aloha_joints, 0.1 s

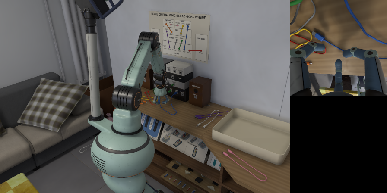R joints -22 43 101 8 19 143, 475 235 37, 12 15 -98, -60 -78 -19, 41, tips 0 -47 140, 17 10 133, -16 9 132. Torso joints 277. Base. Camera -716 -866 923, 61 65 -45, 70 -71 -7
[-0.392, 0.759, 1.764, 0.132, 0.329, 2.492, 0.29, 0.000, -0.047, 0.140, 0.017, 0.010, 0.133, -0.016, 0.009, 0.132, 0.277, 0.000, 0.000, 0.000]

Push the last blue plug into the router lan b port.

[-0.391, 0.799, 1.740, 0.138, 0.314, 2.485, 0.29, 0.000, -0.047, 0.140, 0.016, 0.010, 0.133, -0.016, 0.009, 0.132, 0.277, 0.000, 0.000, 0.000]
